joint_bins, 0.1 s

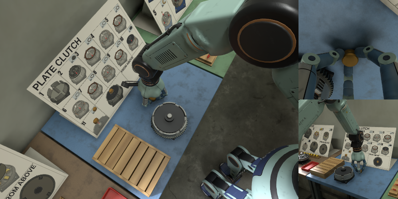R joints -15 43 96 -4 34 88, 494 144 14, 1 0 -100, 35 -94 0, 23, tips 0 -16 146, 19 11 146, -18 11 146. Torso joints 275. Base. Camera 219 334 747, 34 -22 -91, -64 -77 -6

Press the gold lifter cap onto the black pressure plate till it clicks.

128 128 128 128 128 128 15 128 128 128 128 128 128 128 128 128 128 128 128 128
